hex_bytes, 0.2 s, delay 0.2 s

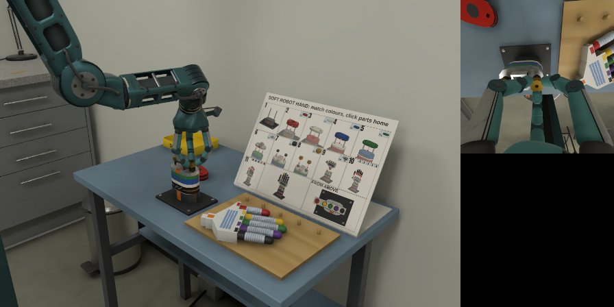R -107 455 1071, -1 100 0, 20 0 -98, 18, tips 0 -17 151, 14 8 151, -16 9 151. Base. Camera 590, 0 38 93, 100 1 0

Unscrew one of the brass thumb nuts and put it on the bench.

7FD8048057FC7FB41BFAF800800800800800800800800800800800800
